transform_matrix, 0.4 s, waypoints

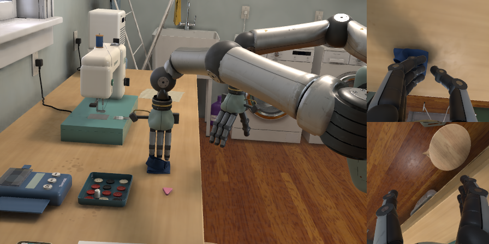R 614 -97 74, 0 0 -100, 0 100 0, 126, tips 0 -75 145, 23 74 147, 0 74 147, -23 74 147. L 709 134 35, 0 0 -100, 74 -67 0, 10, tips 0 14 145, 23 -12 146, 0 -13 147, -23 -13 147. Camera -251 1005 556, 67 -68 -30, -69 -72 7
right matrix: -1.000 0.001 -0.003 0.614 0.001 1.000 -0.001 -0.097 0.003 -0.001 -1.000 0.074; gripper: 0.126; thumb: 0.000 -0.075 0.145; index: 0.023 0.074 0.147; middle: 0.000 0.074 0.147; ring: -0.023 0.074 0.147
left matrix: 0.669 0.743 -0.002 0.709 0.743 -0.669 -0.004 0.134 -0.004 0.001 -1.000 0.035; gripper: 0.010; thumb: 0.000 0.014 0.145; index: 0.023 -0.012 0.146; middle: 0.000 -0.013 0.147; ring: -0.023 -0.013 0.147

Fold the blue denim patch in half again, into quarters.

right matrix: -1.000 0.001 -0.001 0.613 0.001 1.000 -0.002 -0.096 0.001 -0.002 -1.000 0.075
left matrix: 0.669 0.743 -0.023 0.691 0.743 -0.669 0.005 0.150 -0.011 -0.020 -1.000 0.023; gripper: 0.009; index: 0.023 -0.013 0.147; middle: 0.000 -0.012 0.147
